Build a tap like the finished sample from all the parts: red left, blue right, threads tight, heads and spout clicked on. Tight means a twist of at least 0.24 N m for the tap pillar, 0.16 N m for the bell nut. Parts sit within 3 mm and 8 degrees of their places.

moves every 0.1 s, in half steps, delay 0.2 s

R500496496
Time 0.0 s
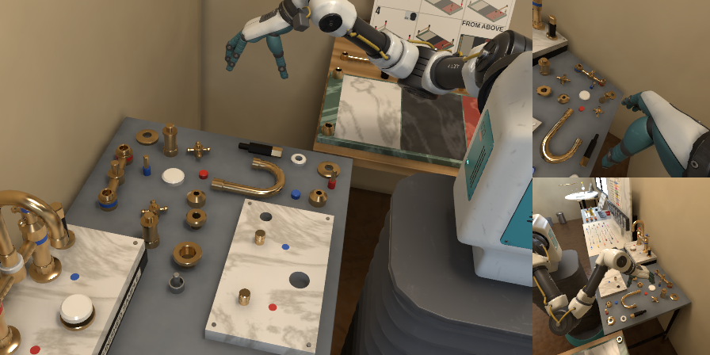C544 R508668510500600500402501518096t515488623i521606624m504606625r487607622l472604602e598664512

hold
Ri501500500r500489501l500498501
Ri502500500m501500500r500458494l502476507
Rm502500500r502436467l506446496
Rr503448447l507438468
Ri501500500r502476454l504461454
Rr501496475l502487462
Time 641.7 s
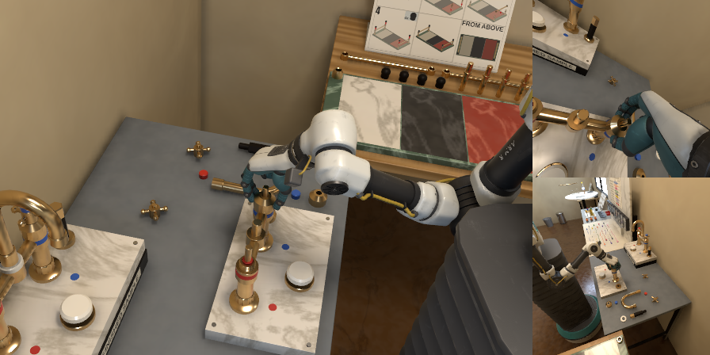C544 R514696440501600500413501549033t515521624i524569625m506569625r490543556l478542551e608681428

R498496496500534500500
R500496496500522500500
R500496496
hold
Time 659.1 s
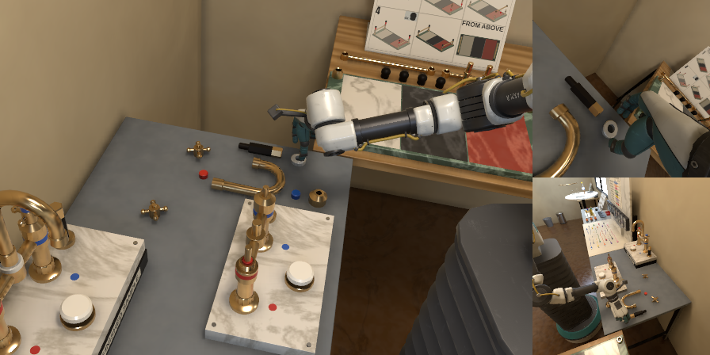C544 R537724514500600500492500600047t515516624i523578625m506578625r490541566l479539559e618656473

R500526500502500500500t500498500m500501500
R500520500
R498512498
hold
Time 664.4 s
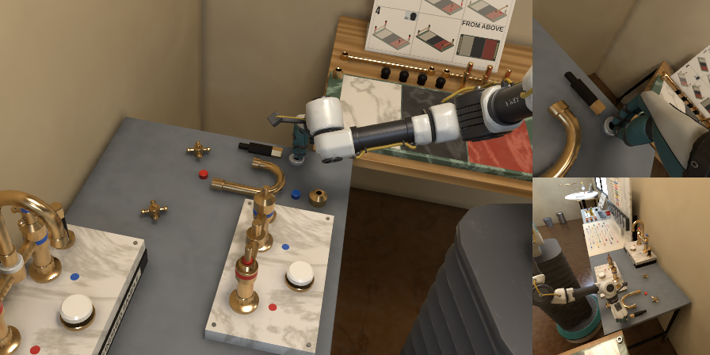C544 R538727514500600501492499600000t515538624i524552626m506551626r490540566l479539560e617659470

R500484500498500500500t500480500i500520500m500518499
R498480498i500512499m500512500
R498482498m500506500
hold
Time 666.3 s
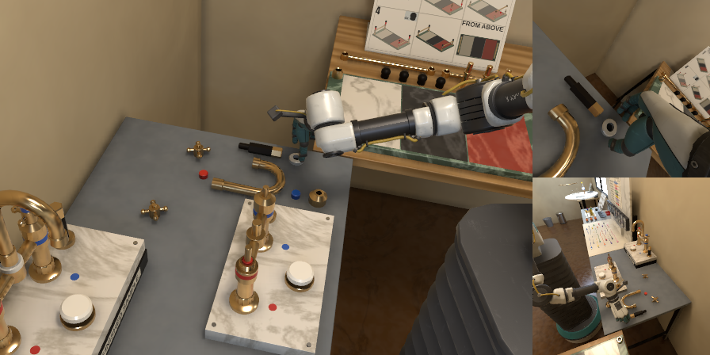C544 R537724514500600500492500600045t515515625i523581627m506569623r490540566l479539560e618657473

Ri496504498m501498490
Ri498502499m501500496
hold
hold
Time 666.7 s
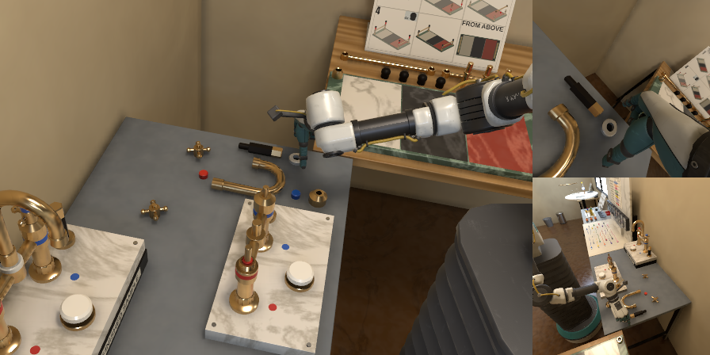C544 R537724514500600500492500600071t515488623i516604624m505544577r490540566l479539560e618657473

hold
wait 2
Rt500511501i500493501
Rt500516501i500488501
Rt500515499i500488500
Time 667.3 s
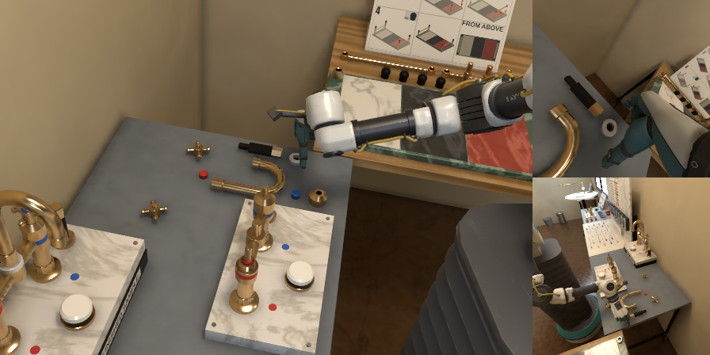C544 R537724514500600500492500600070t515488623i515603624m506544575r490540566l479539560e618657473

Rt500511494i500494499
Rt501511487i500492489
Rt501510484i501489482
Rt501507497i500495497m500500499r500500499l500500499
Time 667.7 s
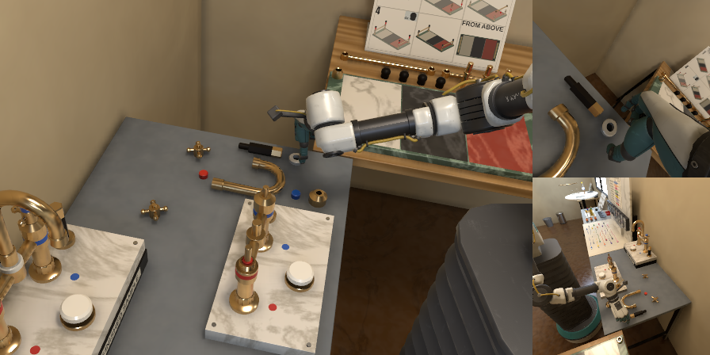C544 R537724514500600500492500600045t515507621i515590625m506544575r490540566l479539560e618657473

Rt499499500i500500496m500500499r499500500l500499500
Rt499499499i500500498m499500500
Rt499502496i500495495m500500499r500500499l500500499
Rt500502494i500498493m500500501r500500501l500501500
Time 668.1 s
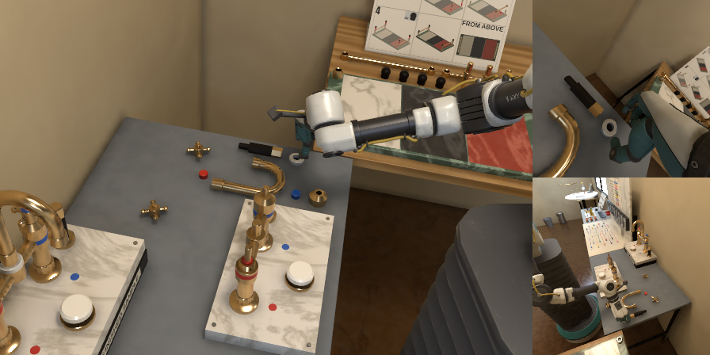C544 R537724514500600500492500600033t516515614i515582617m506544574r490540566l479539559e618657473

Rt500501501i500499500m501500500r501500500
Rt500502501i500498499m500500497r500501498l500500498
Rt500500498i500500498m500500501r500500501l500499500
Rt500500497m500500501r500500501l500500501
Rm500500502
hold
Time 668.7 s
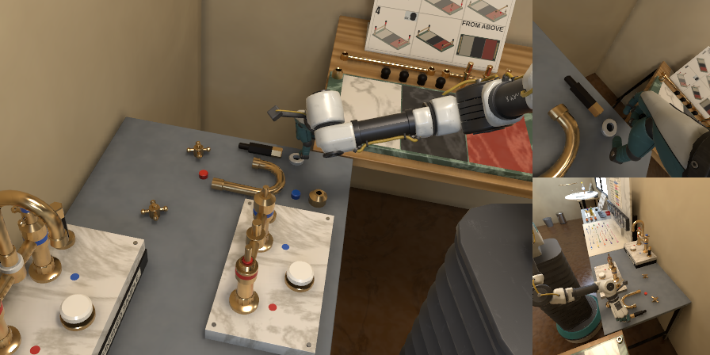C544 R537724514500600500492500600029t516517609i516577609m506543573r490540565l479539559e618657473

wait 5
R496502498
R494508498
R494516500
R498522500
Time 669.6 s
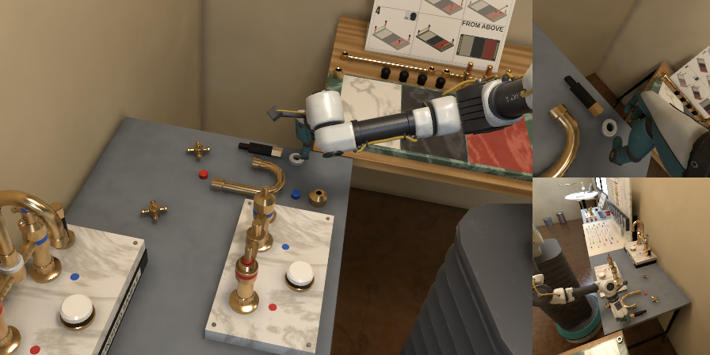C544 R537725514500600500492500600030t515516607i516578607m506543574r490540566l479539560e617657472

R498526498
R500526498
R498522496
R500518498500500500500
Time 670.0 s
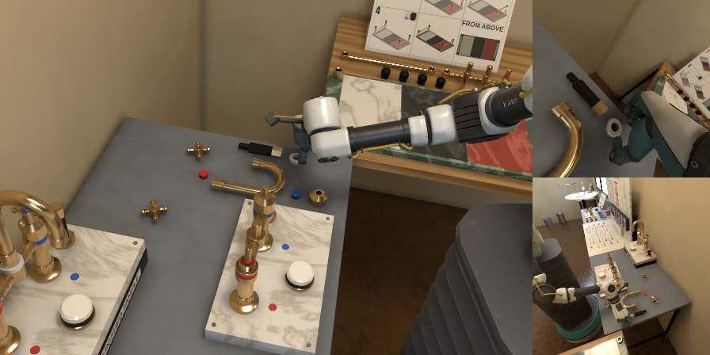C544 R536729514500600500492500600030t515516607i516578607m506543574r490540566l479539560e615660469

R500514498
R500508498
hold
hold
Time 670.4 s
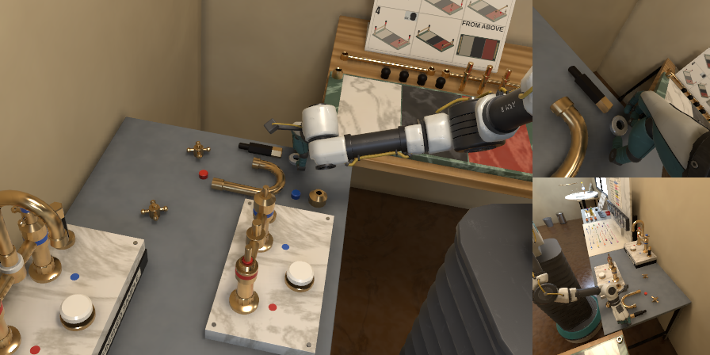C544 R536734514500600499492501600030t515516607i516578607m506543574r490540566l479539560e614663466

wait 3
R500498498
R502502498
R502504498
R500502498
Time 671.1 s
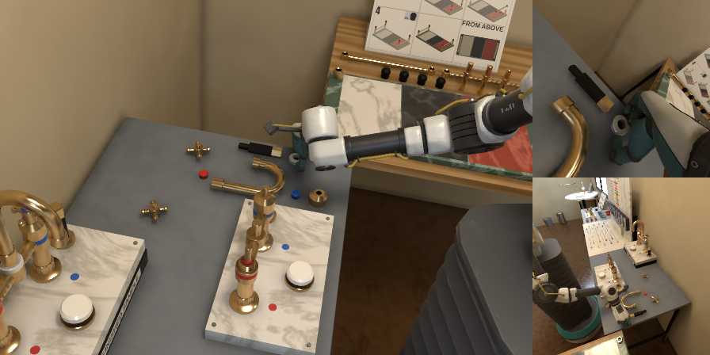C544 R536734514500600500492500600030t515516607i516578607m506543574r490540566l479539560e614663465

R498502498
R500502498
R502502498
R502500498
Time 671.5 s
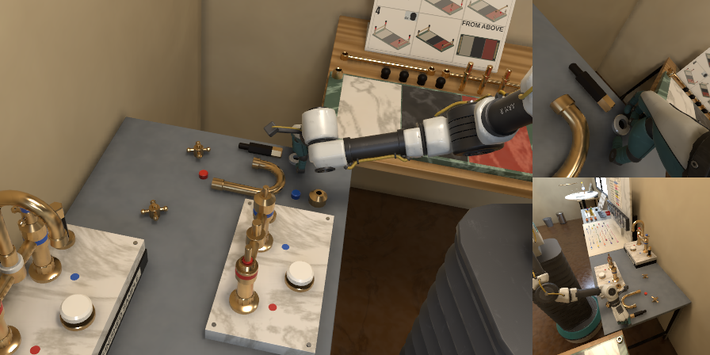C544 R536736514500600500492500600030t515516607i516578607m506543574r490540566l479539560e613664465

hold
R502500498t501499500
hold
hold
Rt500499500
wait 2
Rt500505499i500495500
hold
Ri501495500
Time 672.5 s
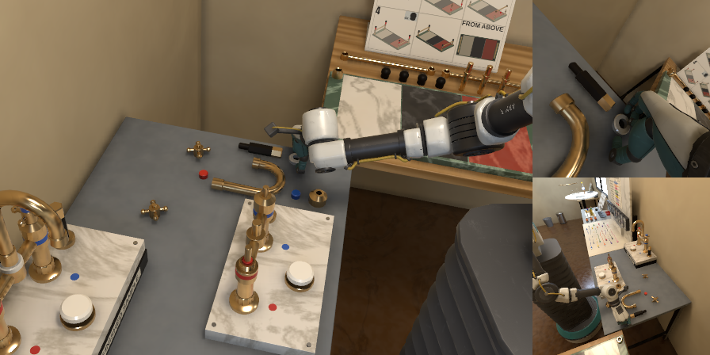C544 R537736514500600499492501600030t516516607i516578607m506543574r490540566l479539560e613664465

Rt501504500i501495500
hold
Ri500496500
Rt500498500i499500500
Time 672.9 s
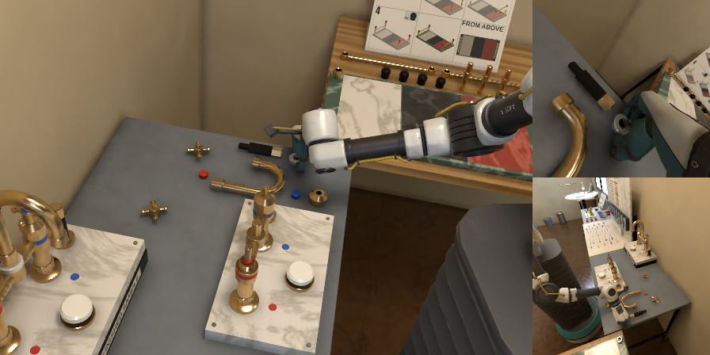C544 R537736514500600500492500600022t516521606i517573607m506543574r490540566l479539560e613664465

Rt500500499i500498500m500500498r500500498l500500498
Rt499501499i500497499m500500497r500500497
Rt500503499i501496499m500500497l501500497
Rt500503500m500500497r500500497
